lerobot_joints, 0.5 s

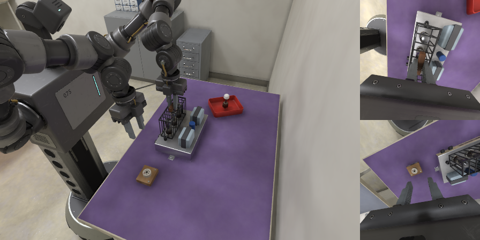R joints 144 11 -111 122 -56 34 -148, 403 -82 204, 12 -2 -99, 18 98 0, 40. L joints 133 18 -113 115 -65 33 95, 448 128 164, 0 0 -100, 100 -3 0, 13. Torso joints 579. Camera 722 -500 700, -27 69 -67, 94 34 -3
{"right_j1.pos": 143.8, "right_j2.pos": 11.4, "right_j3.pos": -111.4, "right_j4.pos": 122.0, "right_j5.pos": -56.4, "right_j6.pos": 33.6, "right_j7.pos": -148.0, "right_grip.pos": 36, "left_j1.pos": 132.6, "left_j2.pos": 18.1, "left_j3.pos": -112.9, "left_j4.pos": 115.3, "left_j5.pos": -64.7, "left_j6.pos": 32.6, "left_j7.pos": 94.8, "left_grip.pos": 12, "t1.pos": 579.0}

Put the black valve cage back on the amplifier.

{"right_j1.pos": 143.7, "right_j2.pos": 11.4, "right_j3.pos": -111.5, "right_j4.pos": 121.9, "right_j5.pos": -56.4, "right_j6.pos": 33.6, "right_j7.pos": -148.1, "right_grip.pos": 36, "left_j1.pos": 130.9, "left_j2.pos": 17.9, "left_j3.pos": -113.2, "left_j4.pos": 116.0, "left_j5.pos": -64.3, "left_j6.pos": 30.8, "left_j7.pos": 95.5, "left_grip.pos": 0, "t1.pos": 578.8}
